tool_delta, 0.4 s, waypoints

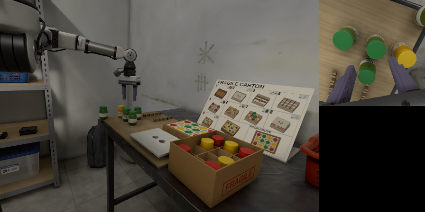R -156 161 868, 1 100 0, -92 0 38, 54. Base. Camera 302, 1 22 98, 100 -6 0

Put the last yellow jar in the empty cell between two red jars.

R473563509500500500500
